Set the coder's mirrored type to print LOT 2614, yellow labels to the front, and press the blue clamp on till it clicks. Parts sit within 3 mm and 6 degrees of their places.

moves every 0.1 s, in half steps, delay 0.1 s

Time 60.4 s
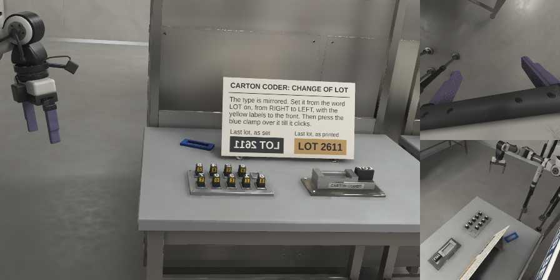C520 R412603509512599500564492424110e324582525

hold
B501498500
B503494500
B507489500
B511483500
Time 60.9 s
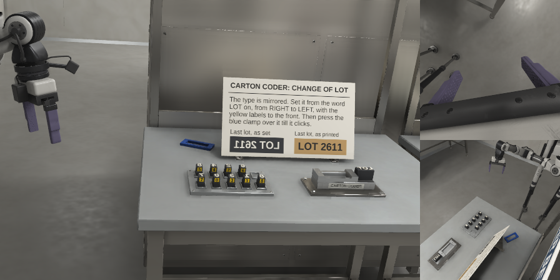C520 R414603507513599500564492424110e326582524

B514477500
B517472500
B519467500
B521464500
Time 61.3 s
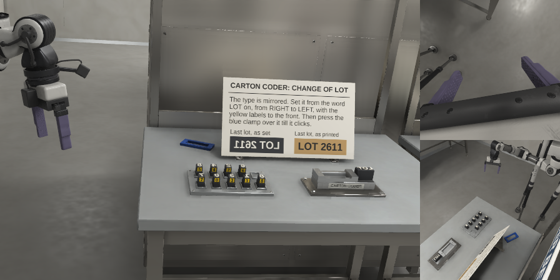C520 R423603498513599500564492424110e335582514

B523461500
B525459500
B526457500
B526456500
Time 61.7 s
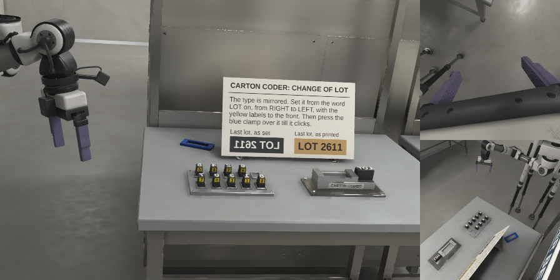C520 R435603486512599500564492424110e345582504

B526456500
B526457500
B525458499
B523461499
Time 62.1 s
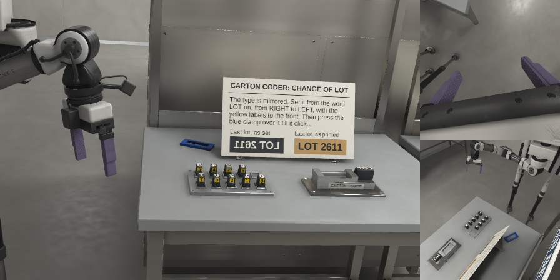C520 R452603469512599500564492424110e363582485

B521464500
B519468500
B516473500
B513478500
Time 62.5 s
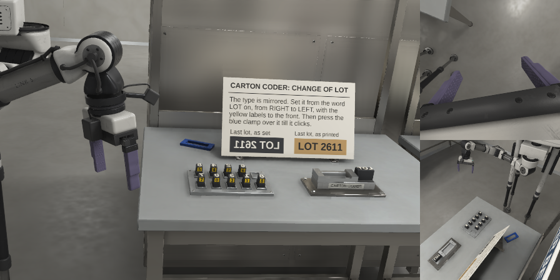C520 R463604457512599500564492424110e375582474

B510483500
B507489500
hold
hold
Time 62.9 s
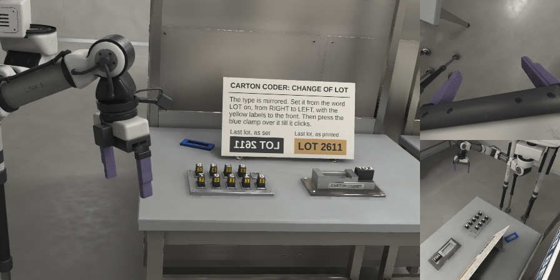C520 R467604453512599500564492424110e379582470

hold
hold
hold
hold
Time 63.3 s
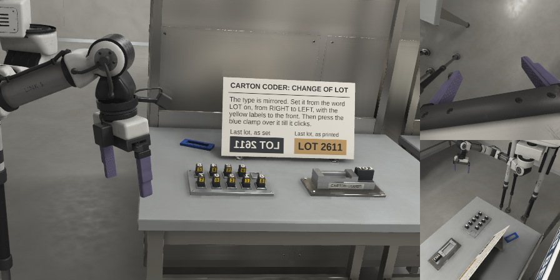C520 R467603453512599500564492424110e379582470

hold
R502500506500492500500e492484500
R505502511502482499500e489472499
R508502519502472499500e492470500
R509504522502466499500
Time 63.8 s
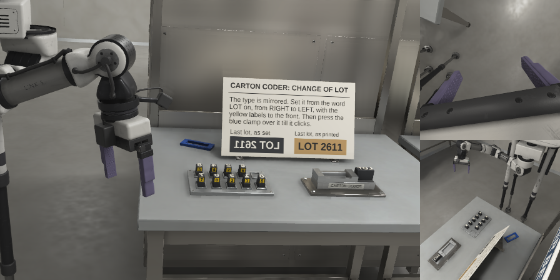C520 R468604455513599501568492428110e378579470

R509504524503462497500
R510506526504462499500
R512504526504462499500
R512504526504462499497
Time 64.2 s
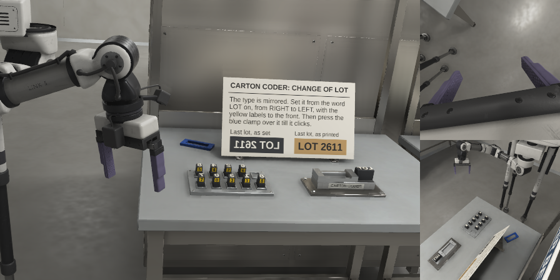C520 R469604460513599506585492447110e378579470

R509504524504462499500
R509504524502462499500
R510504526502462499500
R510504526502462501500
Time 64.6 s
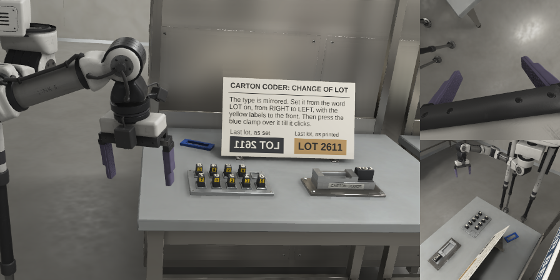C520 R471605465511599512596493472110e382581470

R510504526504462501500
R507504525504462501497
R507504525504462501500
R509504524502462501500
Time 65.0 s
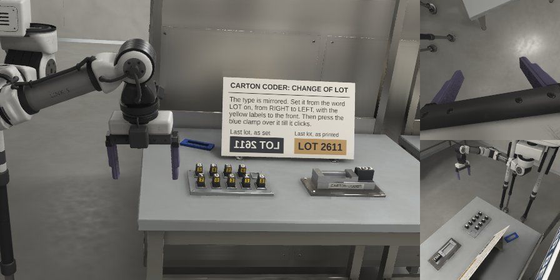C520 R474606471506598517600493503104e387583470

R509504524502462501500
R509504524502462501500
R507504523502462501500
R507504525502460501497
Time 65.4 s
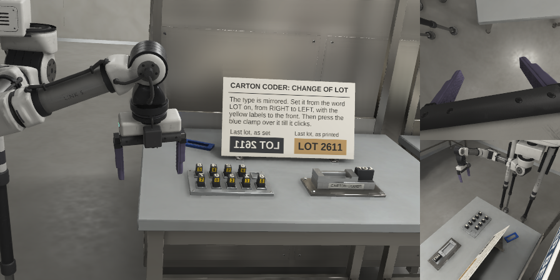C520 R475607475501598520596493527104e391583470

R507504525503460503497
R509504524503462503500
R509504522503462503500
R507504523502462501500
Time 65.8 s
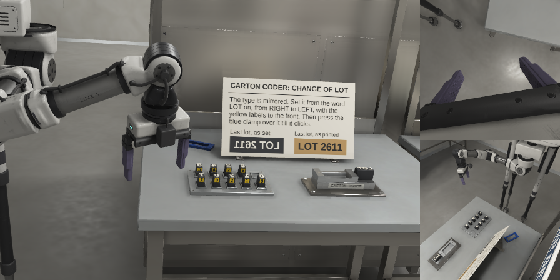C520 R477608480494598521585494553102e396584470

R507504523502462501500
R507504523501462504500
R509504522501462504500
R509504522501462504497e493364504
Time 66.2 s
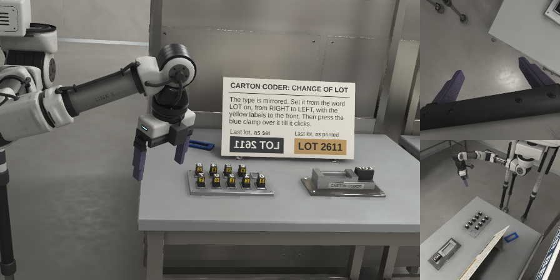C520 R478609486485597519564495576101e402581470

R509504522501462504500e487312514
R503502518501464502500e503378518
R508506521502464501500e521464515
R511502522501462504500e524474512
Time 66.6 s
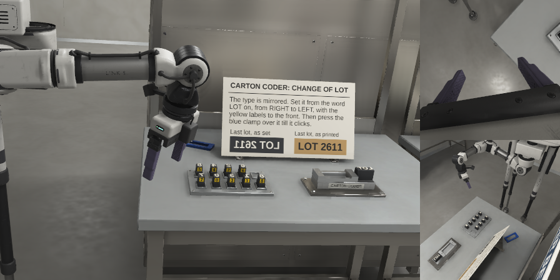C520 R479610490479596516544495590098e402558472

R508502521501462504500e526478511
R506504521501462502500
R508504521499462502500
R510504520499462502497
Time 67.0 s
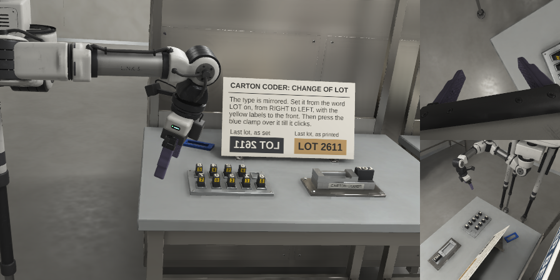C520 R481610494473596510518495598098e407554475

R510504520499462504500
R510504520499462504500e528496509
R511504522499462504500e527480513
R510504520499462502500e523468516
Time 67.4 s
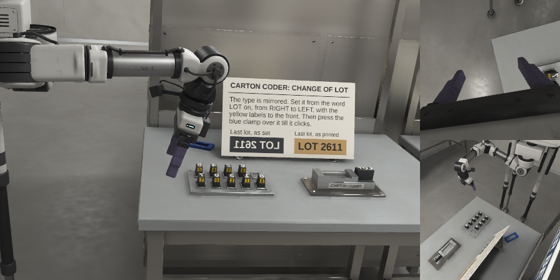C520 R484611499469595500487496599095e415553477

R510504520499462502500e521476515
R510504520499462502500e522492510
R510504520499462502500e521500508
R510504520499462502497e521500508
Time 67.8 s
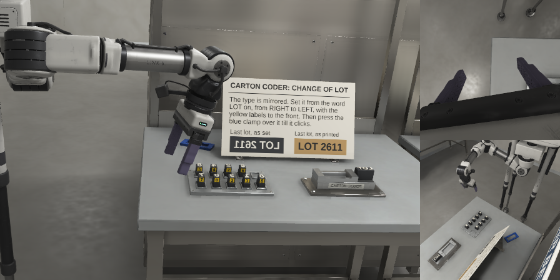C520 R486612503468594491460496592095e419550479

R510504520497462503500e521500508
R512502519497462503500e521498508
R513504521499462502500e519498509
R513504521499462502500
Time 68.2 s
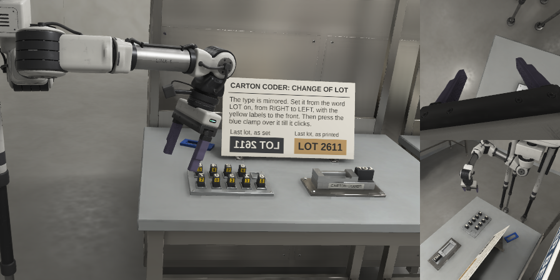C520 R488613507470594480437496577092e424550481

R512504519496462501500
R512504519496462501500
R513504521498462501497
R513504521498462501500
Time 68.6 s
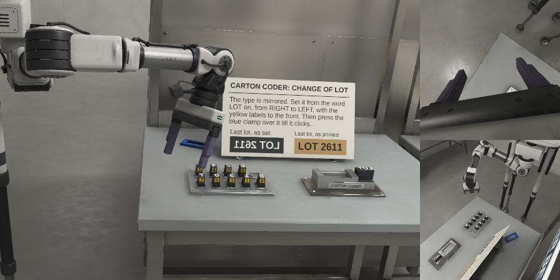C520 R491614512476593471418497557092e427551483

R514504521496462501500e513494509
R514504521496462501500e515494510
R514502521496462501500e513494509
R513504521498462501500e510496507
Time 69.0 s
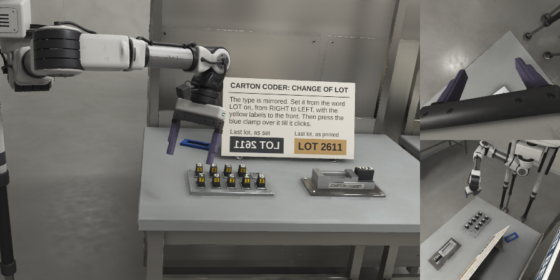C520 R493614515483592464407497536089e429550484

R514504521496462499500
R514504521496462499497
R515504523498462501500
R513504523498462501500
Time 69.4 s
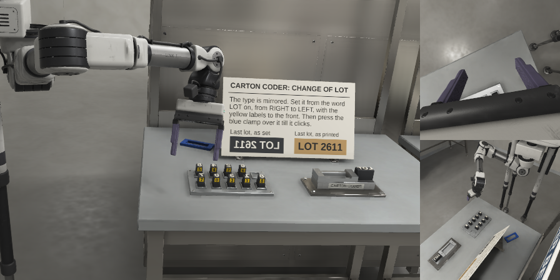C520 R496615520494591459400498509089e431549485

R515504523498462499500
R516504525498462499500
R516504525498462499500e503496503
R514502525496462499500e501490504
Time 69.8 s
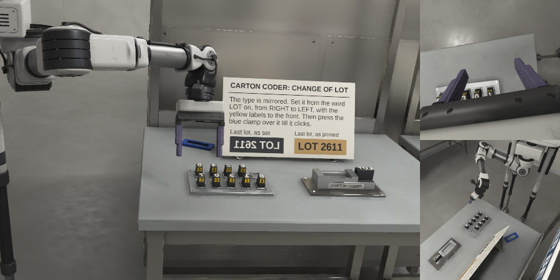C520 R500616525507590457403498478086e433550486

R513502523497462497500
R516504525497462497497
R515504523498462499500
R516504525498462499500
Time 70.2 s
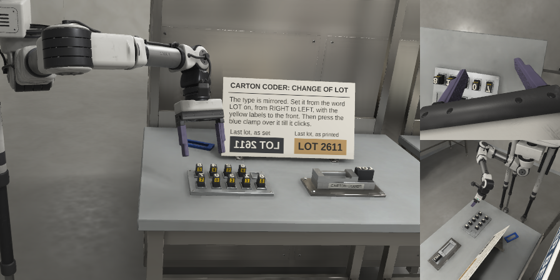C520 R502616530519589459411498455086e433549486

R514504525498462499500
R514504527499462496500
R514504527499460496500e493502496
R514504525499464496500
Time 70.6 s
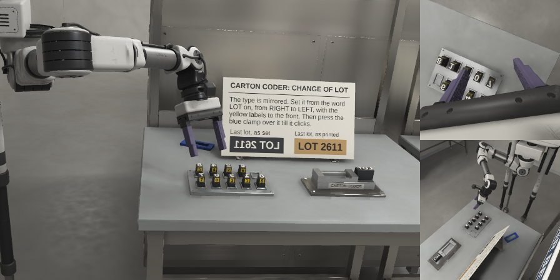C520 R505617535531588464426498432083e432551485

R508502514499478498500
hold
R500500500500498500500
hold
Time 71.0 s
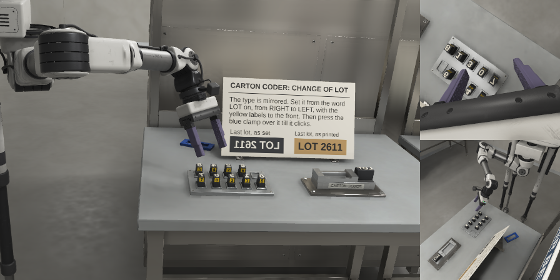C520 R507618539538587470439499421083e431551484

R501500502500498500500
R505502511500486500500
R510502520499470498497
R514504525499462496500
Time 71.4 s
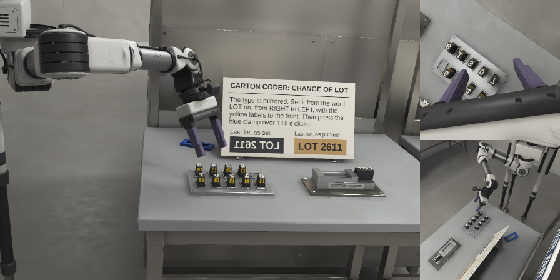C520 R507618540539587471443499418083e431552484

R514504527499462496500
R513504530499462496500
R513504530499462496500e492506494
R512504528499462496500
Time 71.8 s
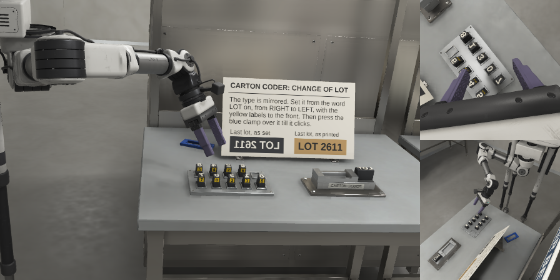C520 R510619545548586482467499406080e430554483

R512504528499462498500
R512502528501462498500
R510502526501464498500
R509502522501472498500
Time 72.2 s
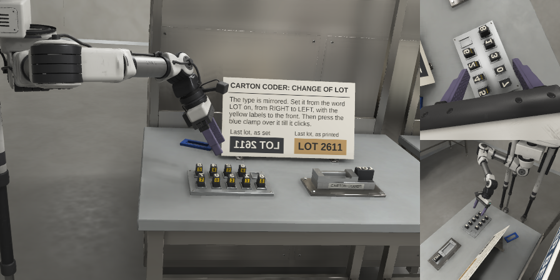C520 R513619552553585498497500400080e428557481

R507502517501480498500
R503502510501488498500
hold
R500500500500500500500
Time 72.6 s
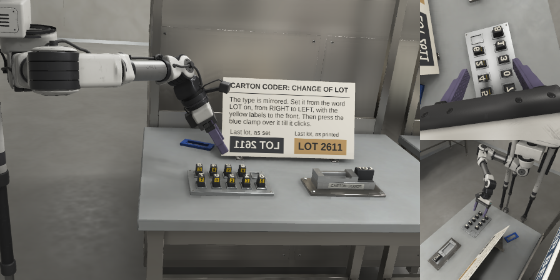C520 R514620555554584505510500401080e427559480

hold
R501504502500500500479
R508518514499500498500
R517538528501502496460
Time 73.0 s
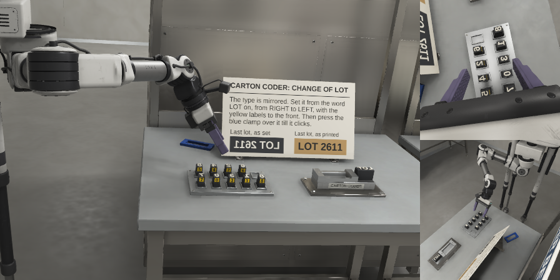C520 R514620555554584505510500400080e429560481

R524560539500502494460
R524574539500502494464
R517570528
R508554512
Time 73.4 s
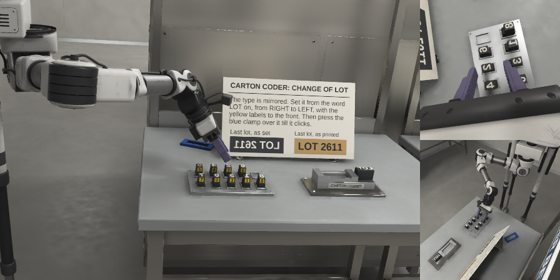C520 R519633562557582505509500400035e438569485

R503530503
hold
hold
R499500498500500500478
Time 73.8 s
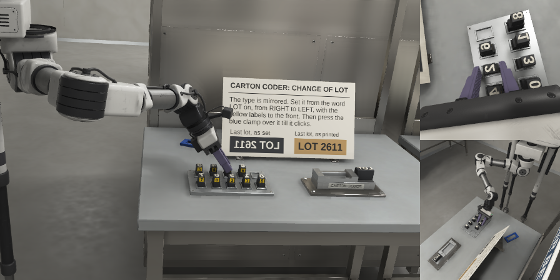C520 R519639563557582505508500400034e439571485

hold
hold
hold
hold
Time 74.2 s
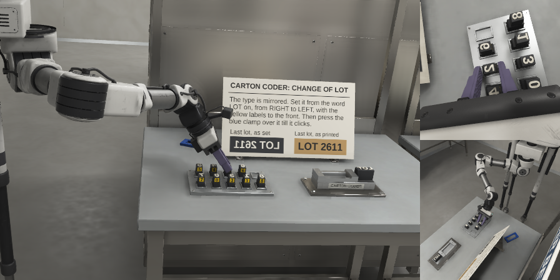C520 R519639563558582505508500400021e439571485

hold
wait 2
R500476500e498480501
R502452501e496464501
R519434501e499454504
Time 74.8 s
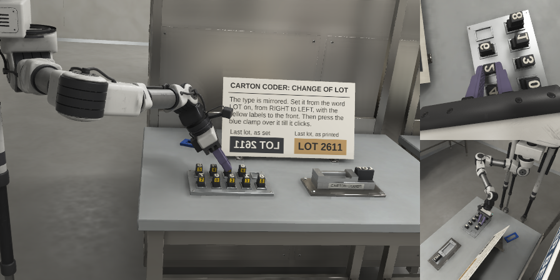C520 R519636563557582505508500400021e439568485

R541434498
R574454497
R599480496
R611496494
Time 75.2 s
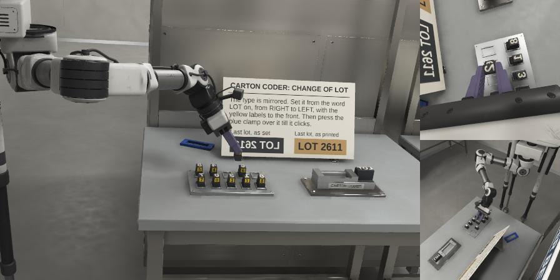C520 R530625563557582505509500400021e444563490

R613498494501500498500
R613498494e551512545
R612498492
R612498492
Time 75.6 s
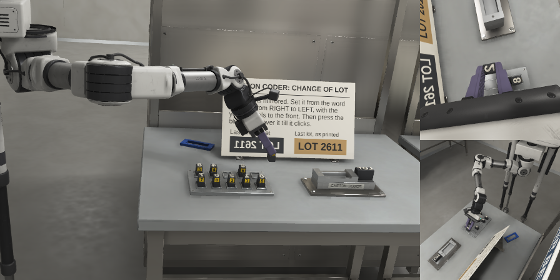C520 R554624562557582505509500400021e455566499

R611500494
R611500494
R613500494499498498500e555520582
R610498493
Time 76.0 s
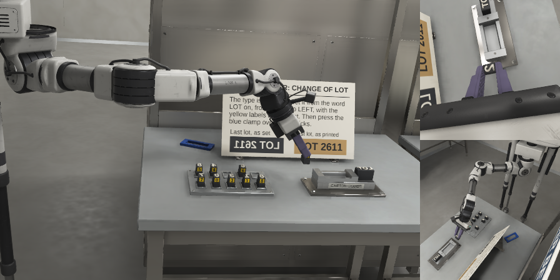C520 R574624561557582505509500400021e464570509

R607496494
R584500496
R558502498
R530500495
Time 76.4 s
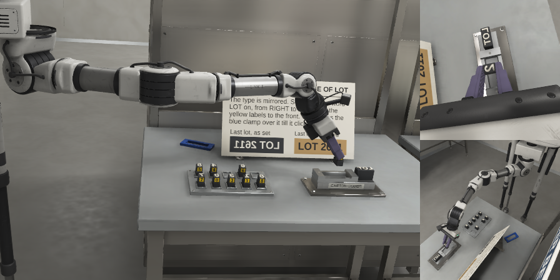C520 R596624560557582506510501400021e476576534

hold
hold
hold
R501514504
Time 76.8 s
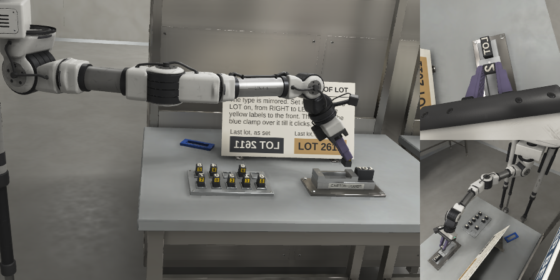C520 R599624559558581506510500400021e476576536

R500526506
R500534506
R501532502
R501528502
